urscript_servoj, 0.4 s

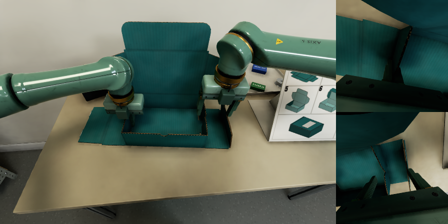R joints 106 36 -93 104 -121 104 -143, 513 -143 87, 0 2 -100, -3 -100 -2, 85. L joints 92 32 -88 98 112 -105 98, 522 131 15, 0 0 -100, -3 -100 0, 3. Torso joints 207. Base. Head 0 50. Camera 201 1 455, 64 0 -77, 0 -100 0
servoj([1.8466, 0.6354, -1.6313, 1.8147, -2.1198, 1.8100, -2.5034]) # right
rq_move(58) # right
servoj([1.6047, 0.5599, -1.5397, 1.7171, 1.9561, -1.8331, 1.7125]) # left
rq_move(249) # left
set_torso([0.207])
set_base([0.000, 0.000, 0.0000])
set_head([0.0014, 0.8735])

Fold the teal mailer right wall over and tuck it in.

servoj([1.7964, 0.5903, -1.6281, 1.7818, -2.1311, 1.7601, -2.4714]) # right
rq_move(57) # right
servoj([1.5852, 0.5598, -1.5435, 1.7208, 1.9231, -1.8162, 1.7108]) # left
rq_move(254) # left
set_torso([0.205])
set_base([0.000, 0.000, 0.0003])
